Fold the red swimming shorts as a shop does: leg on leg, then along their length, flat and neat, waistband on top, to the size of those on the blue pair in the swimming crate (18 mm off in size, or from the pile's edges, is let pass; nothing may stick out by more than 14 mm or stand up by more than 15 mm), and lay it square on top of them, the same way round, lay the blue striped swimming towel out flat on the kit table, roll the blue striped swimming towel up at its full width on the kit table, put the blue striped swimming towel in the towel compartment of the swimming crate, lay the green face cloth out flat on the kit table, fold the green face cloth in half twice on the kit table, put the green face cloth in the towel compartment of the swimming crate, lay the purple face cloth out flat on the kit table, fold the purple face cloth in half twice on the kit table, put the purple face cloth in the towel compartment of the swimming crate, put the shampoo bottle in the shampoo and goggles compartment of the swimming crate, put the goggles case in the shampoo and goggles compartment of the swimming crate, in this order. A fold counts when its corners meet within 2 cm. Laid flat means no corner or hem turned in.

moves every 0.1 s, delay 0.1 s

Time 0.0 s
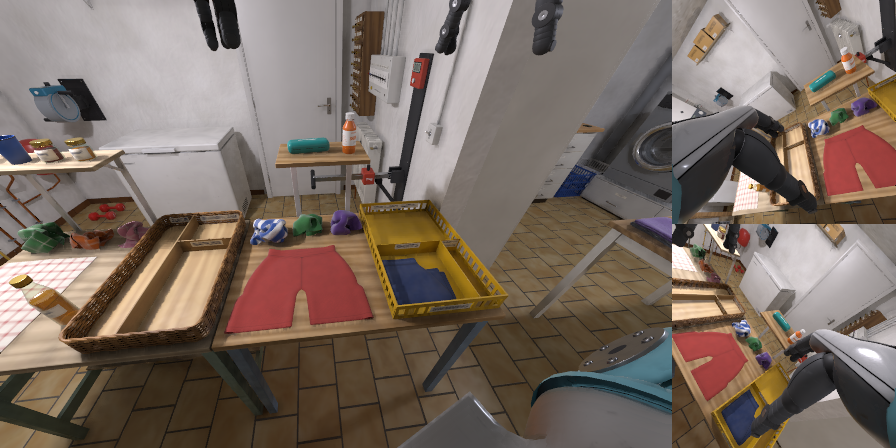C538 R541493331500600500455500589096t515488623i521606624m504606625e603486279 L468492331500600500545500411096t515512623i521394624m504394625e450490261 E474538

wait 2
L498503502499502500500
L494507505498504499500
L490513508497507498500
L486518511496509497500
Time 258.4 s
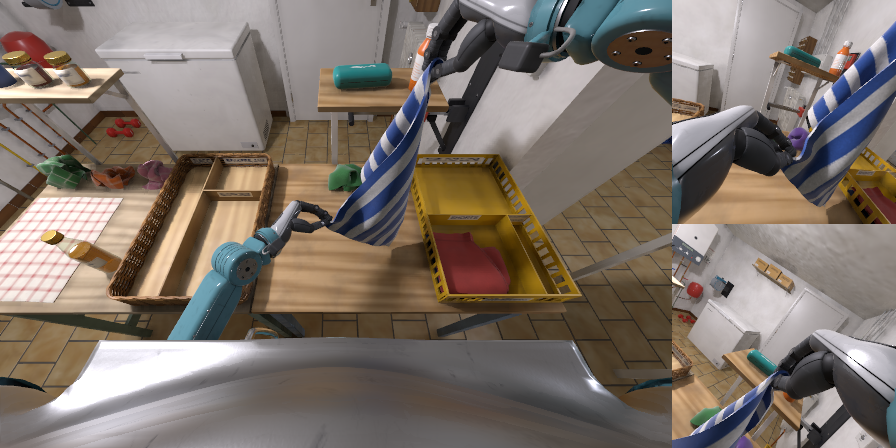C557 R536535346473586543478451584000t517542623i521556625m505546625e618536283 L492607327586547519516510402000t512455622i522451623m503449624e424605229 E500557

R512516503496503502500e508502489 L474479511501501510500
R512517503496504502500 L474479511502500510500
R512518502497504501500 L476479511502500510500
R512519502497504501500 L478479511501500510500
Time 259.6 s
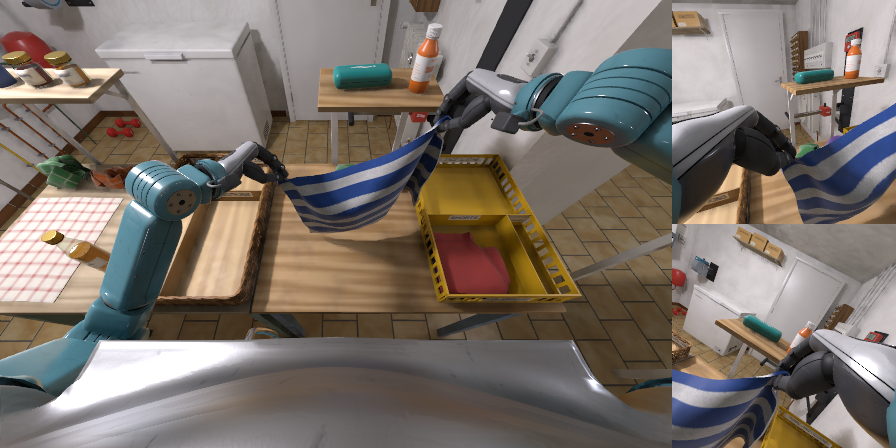C557 R549560349468588534493462592000t517543623i521556625m505546625e626543270 L468584341561576523508523403000t512455622i522451623m503448624e407596255 E500557

R509525501498501503500 L493484512503500509500
R508523501497501504500 L494485512502500509500
R508520501497501504500 L495487510502500509500
R507518501497501504500 L496489508503500509500
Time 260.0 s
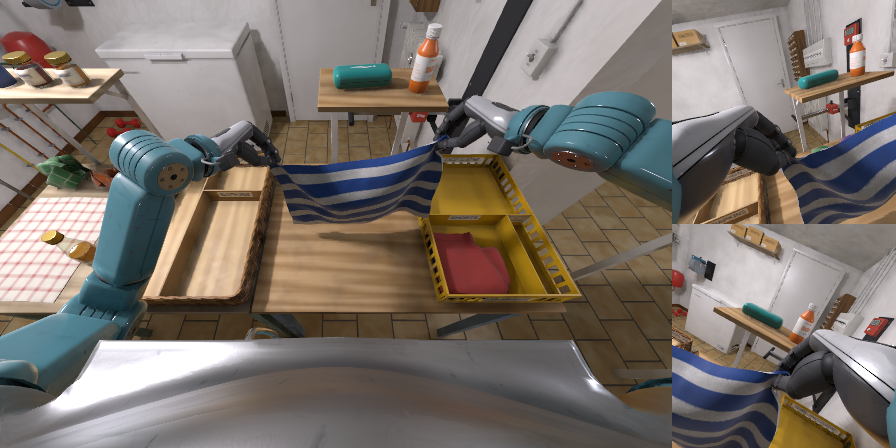C557 R553570349464588531496465594000t517543623i521556625m505546625e628545265 L464578346550583526505527404000t511454622i522451623m503448624e406592265 E500557

R504513501498501504500 L498492505503500509500
R503508501498501503500i499479490 L499495503502500508500
R502503500498501502500 L499497502502500505500
hold
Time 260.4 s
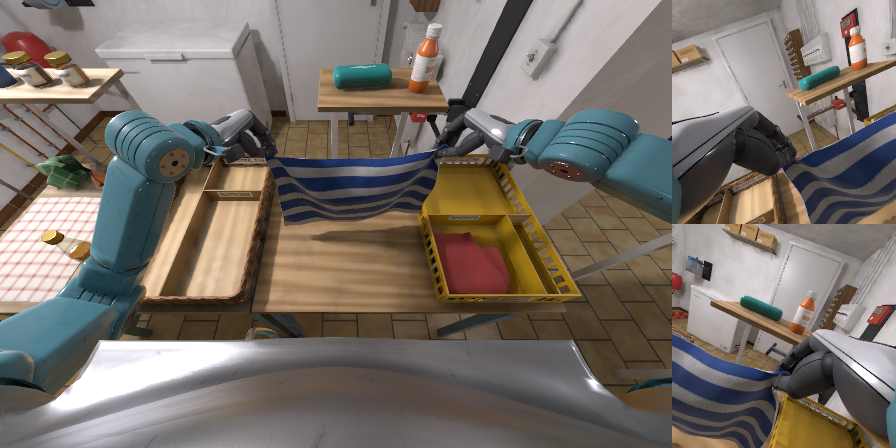C557 R555575349460587529498468595000t517543623i521556625m505546625e628546263 L463575348540587529501531405000t511454622i522451623m503448624e405588271 E500557

hold
hold
hold
hold
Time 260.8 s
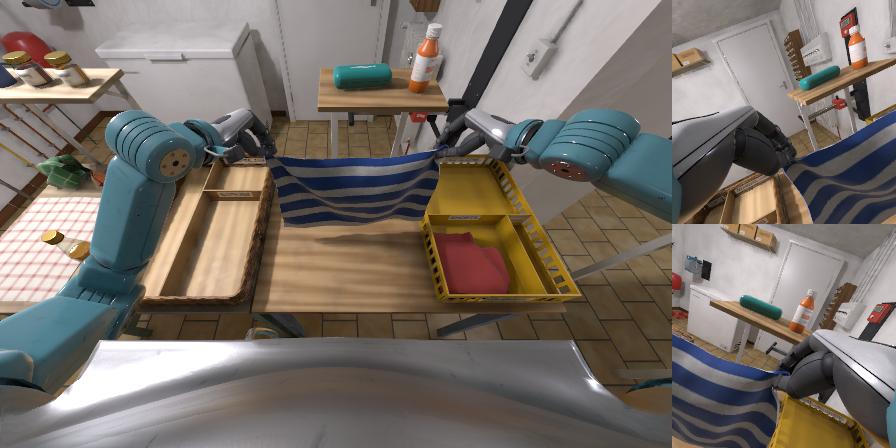C557 R555575349460587528499469595000t517543623i521556625m505546625e628546263 L463575349539587530501532405000t511454622i522451623m503448624e405588271 E500557

hold
hold
hold
hold
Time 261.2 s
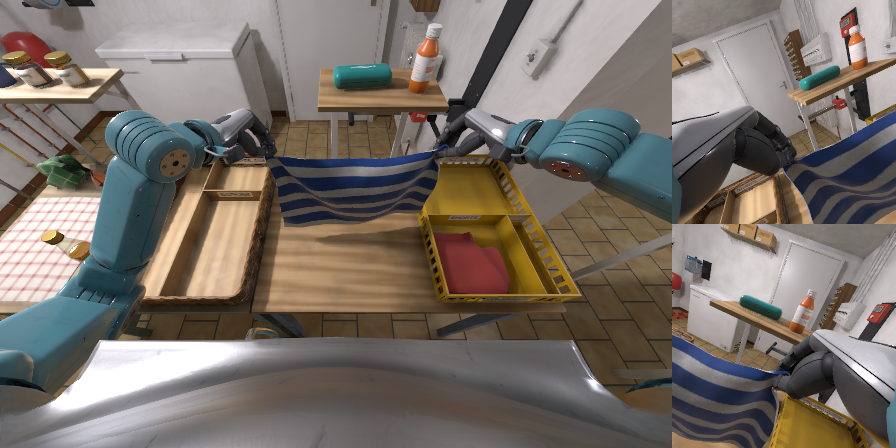C557 R555575349460587528499469595000t517543623i521556625m505546625e628546263 L463575349539587530501532405000t511454622i522451623m503448624e405588271 E500557

hold
hold
hold
hold
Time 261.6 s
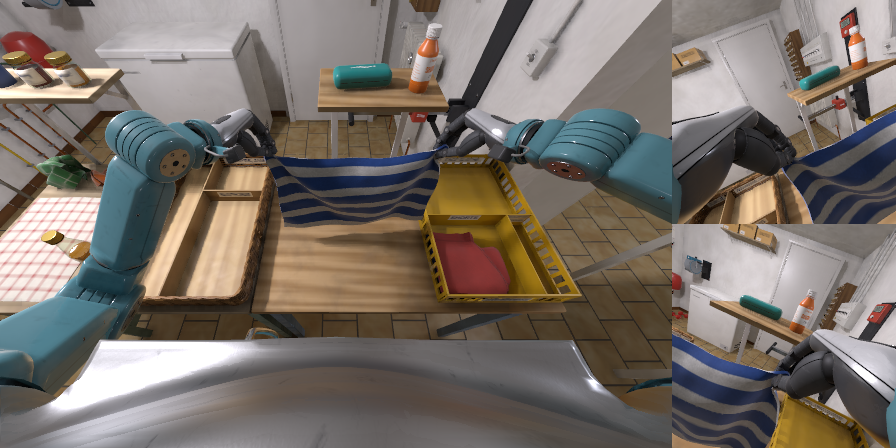C557 R555575349460587528499469595000t517543623i521556625m505546625e628546263 L463575349539587530501532405000t511454622i522451623m503448624e405588271 E500557

hold
hold
hold
hold
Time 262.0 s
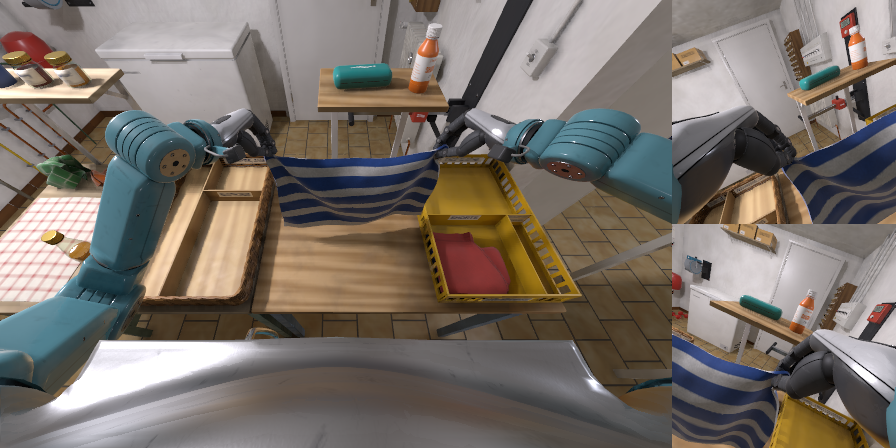C557 R555575349460587528499469595000t517543623i521556625m505546625e628546263 L463575349539587530501532405000t511454622i522451623m503448624e405588271 E500557

hold
hold
hold
hold
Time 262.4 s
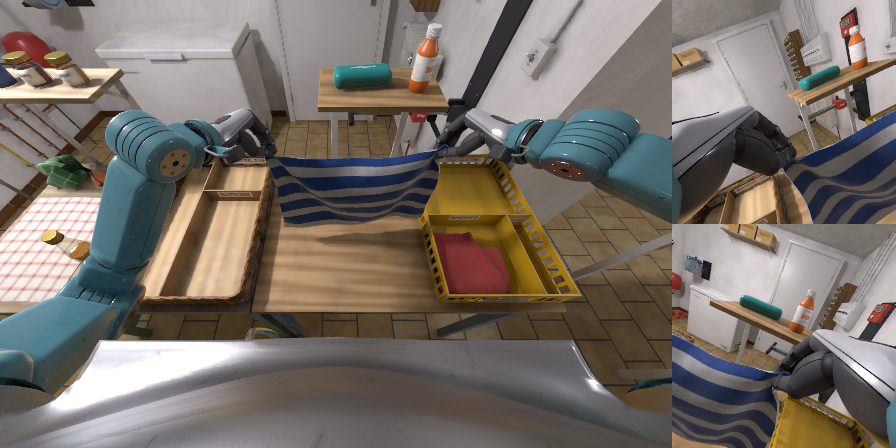C557 R555575349460587528499469595000t517543623i521556625m505546625e628546263 L463575349539587530501532405000t511454622i522451623m503448624e405588271 E500557

hold
hold
hold
hold
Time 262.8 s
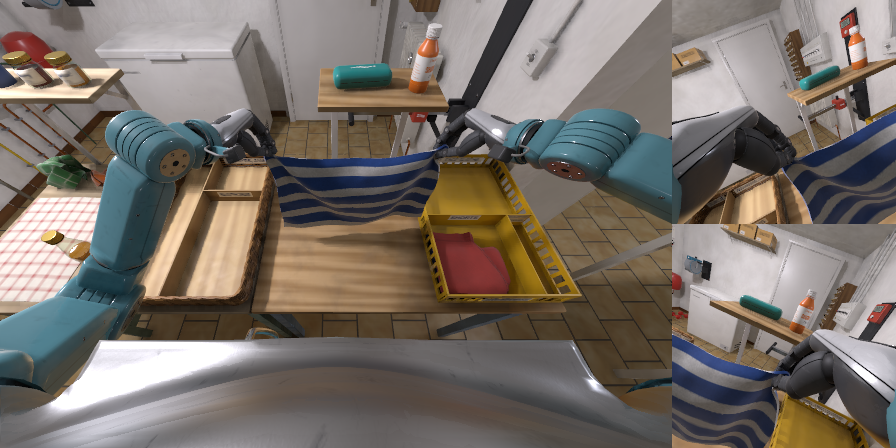C557 R555575349460587528499469595000t517543623i521556625m505546625e628546263 L463575349539587530501532405000t511454622i522451623m503448624e405588271 E500557

hold
hold
hold
hold
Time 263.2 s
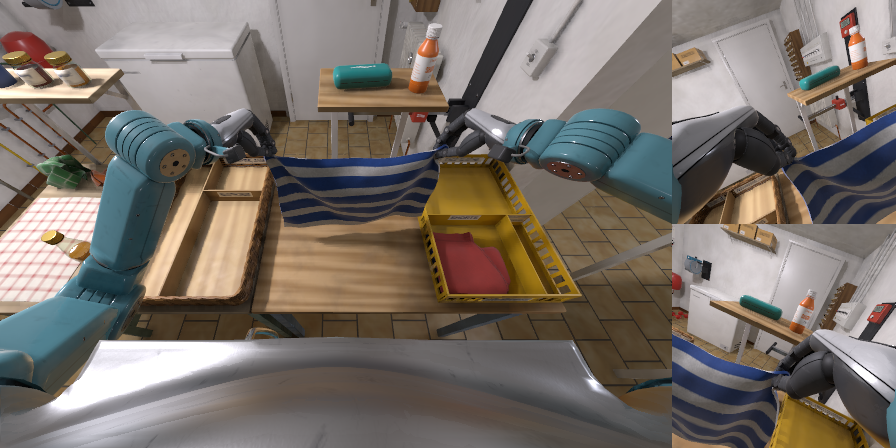C557 R555575349460587528499469595000t517543623i521556625m505546625e628546263 L463575349539587530501532405000t511454622i522451623m503448624e405588271 E500557

hold
hold
hold
hold
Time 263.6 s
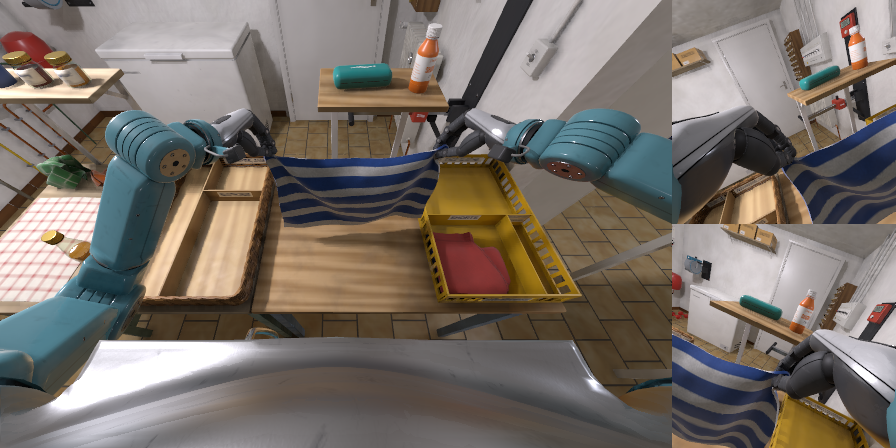C557 R555575349460587528499469595000t517543623i521556625m505546625e628546263 L463575349539587530501532405000t511454622i522451623m503448624e405588271 E500557

hold
hold
hold
R500506513501500500500 L501503513
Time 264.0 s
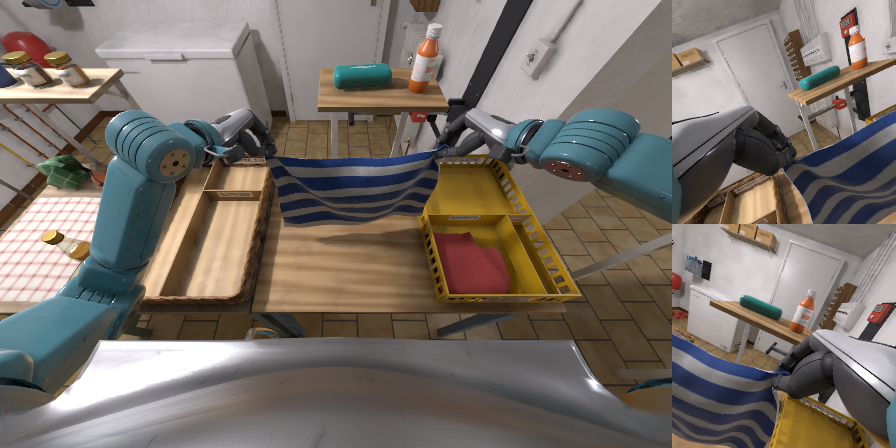C557 R555575349460587528499469595000t517543623i521556625m505546625e628546263 L463575349539587530501532405000t511454622i522451623m503448624e405588271 E500557

R501512526501500499500 L501506525501500501500
R501516530501501499500e490509518 L500509530
R501516527501501499500 L499510527501500501500
R501516521502501499500 L500510521502500501500
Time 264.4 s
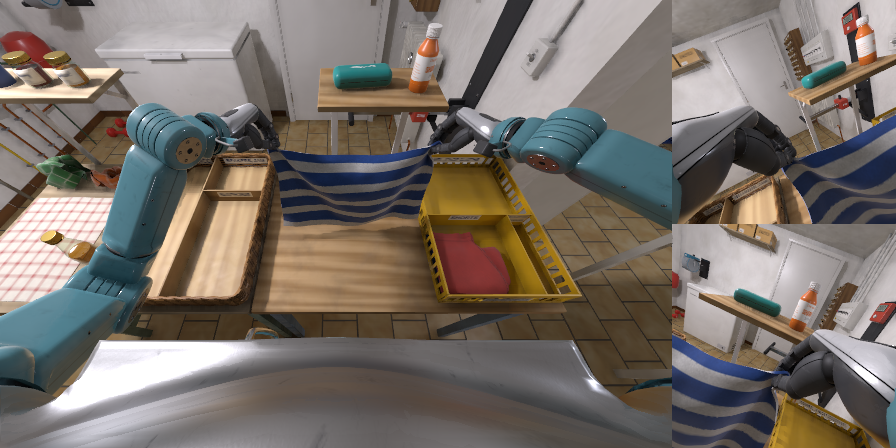C557 R555580359461587530499468595000t517543623i521556625m505546625e625549268 L463578358538587530501532405000t511454622i522451623m503448624e407587274 E500557

R501516517 L500510516502499501500
R501517512501500499500 L500512512502499501500
R501518507501500499500 L500513508
R500519502 L500515502
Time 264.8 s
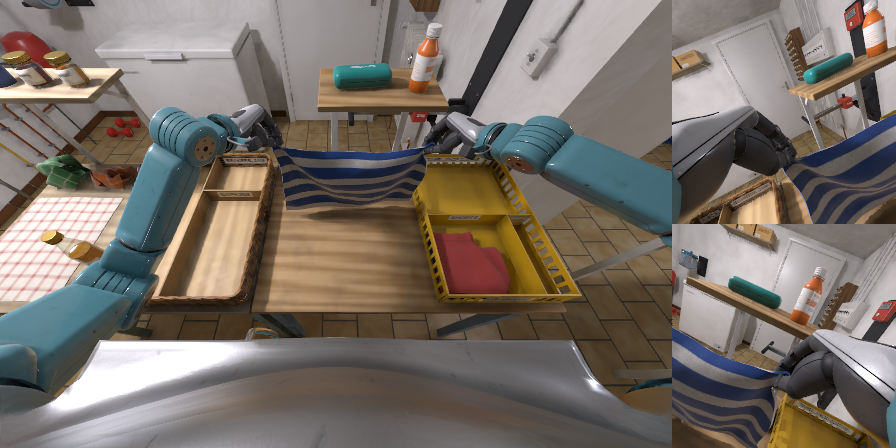C557 R555587366462587531498466594000t517543623i521556625m505546625e622553272 L463582365537587532501535406000t511454622i522451623m503448624e409587276 E500557

R500519499501501500500 L500516498
R500519496 L500518496
R500520495 L500520495
R500520494 L500521494
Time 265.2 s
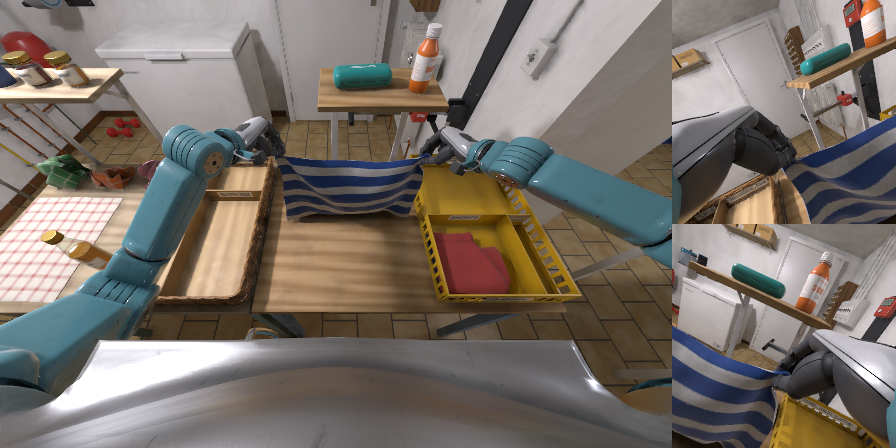C557 R555596365463587532499465594000t517543623i521556625m505546625e621558271 L463591364537587532501535406000t511454622i522451623m503448624e409590271 E500557

R500520492 L500521493
R500521490500500499500 L500521490500500501500
R500521488500500498500 L500522487500500502500
R500520484500500498500 L500522483501500502500
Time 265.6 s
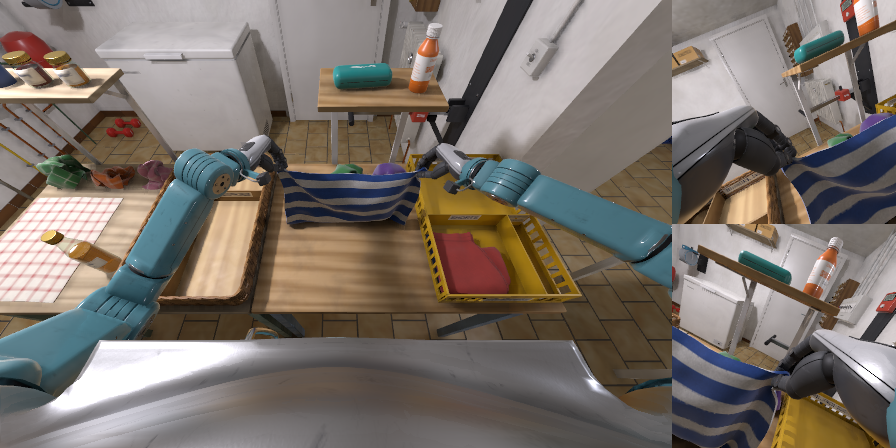C557 R556605361464587532499465594000t517543623i521556625m505546625e620562267 L463600360536588533500535406000t511454622i522451623m503448624e409594264 E500557

R500520481500500498500 L500522480501500502500
R500521478500500498500 L500522477500500502500
R500521476500500498500 L501522475500500502500
R499521475 L501523474500500502500
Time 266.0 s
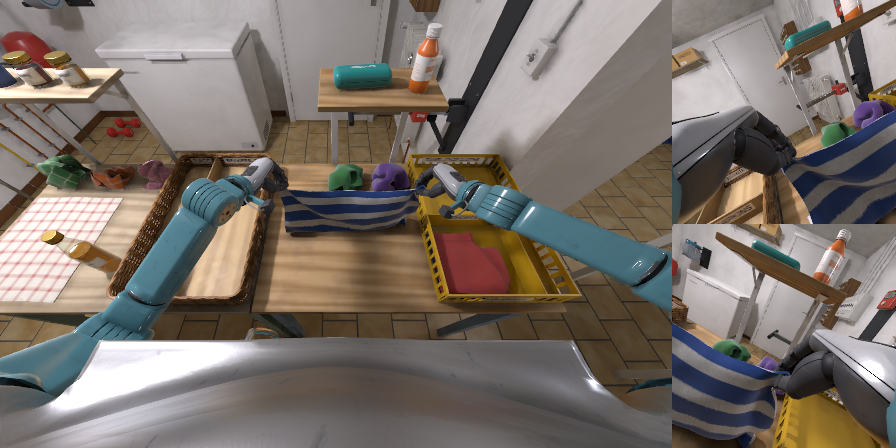C557 R556613353466588533498465594000t517543623i521556625m505546625e621565263 L463608352534588533499535406000t511454622i522451623m503448624e408597257 E500557

R499521475500500498500e502506484 L500522473500500502500
R500521476e502506484 L500522474500500502500
R500520476500500498500e501507484 L500523475500500502500
R500521478500500498500e500508485 L501523476500500502500
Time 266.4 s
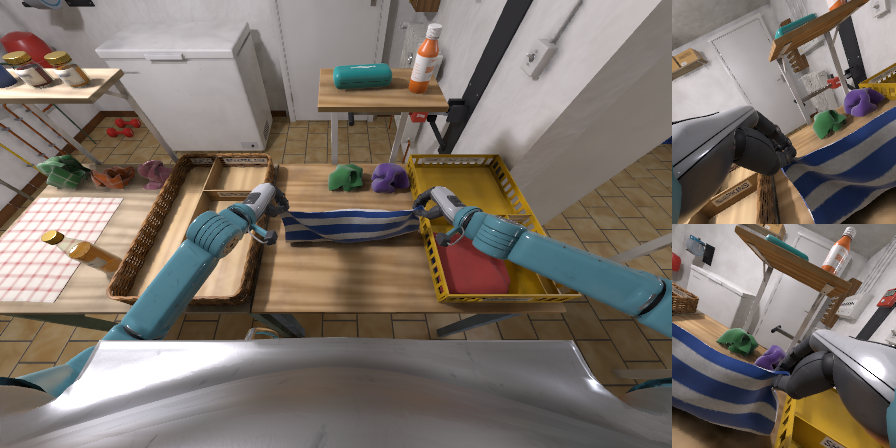C557 R556622343468589533497465593000t517543623i521556625m505546625e622568256 L463618341531589534498536407000t511454622i522451623m503448625e408599244 E500557

R500520479500500498500e499507486 L501522477499500502500
R499521479499500498500e498508486 L501523478499500502500
R499521479499500498500e498508487 L500523478499500502500
R500521479499500498500 L500524477499500502500
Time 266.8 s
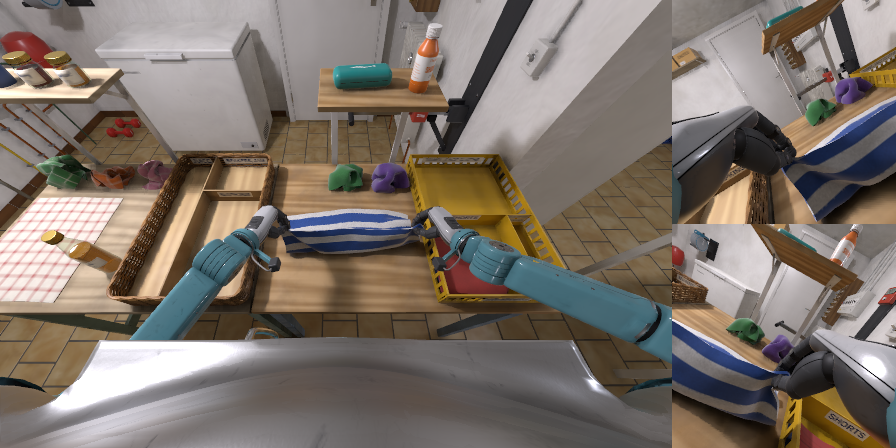C557 R556631334471590532495465594000t517543623i521556625m505546625e622571249 L463627331528590533498535406000t511454622i522451623m503448625e409600233 E500557

R500521479499500498500 L500523477499501502500e501498478
R500520480499500498500 L501522477500501502500e501497478
R500519480500500498500 L501521478500500502500
R500518480500500498500 L501520478499500502500
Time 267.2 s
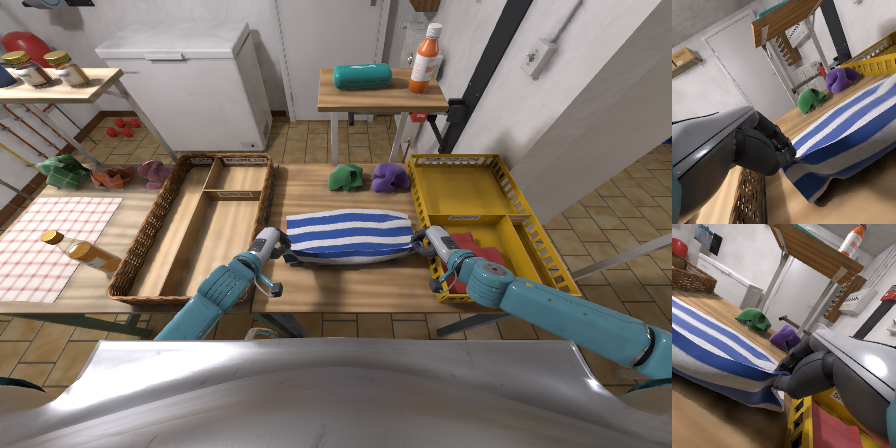C557 R556640324474591531494466594000t517543623i521556625m505546625e621575242 L464638320526591532496534406000t511454622i522451623m503448625e410600221 E500557

R500516481499500498500 L500518479499500502500
R499515481499499498500 L500517480499500502500
R500514482499499498500 L500516480499500502500
R500513482499500498500 L500514480499500502500
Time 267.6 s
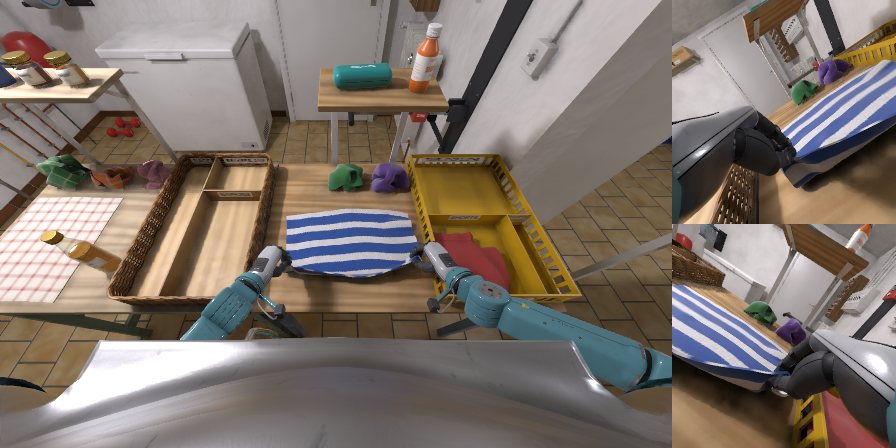C557 R556646316476592531492467594000t517543623i521556625m505546625e620577238 L464644312524592531495533406000t511454622i522451623m503448625e412599214 E500557

R500512482 L500514481
R500511482499500499500 L500513481499500501500
R500511483498500499500e499500493 L501512481499501502500
R500510484499500499500e500500494 L501512482499501502500
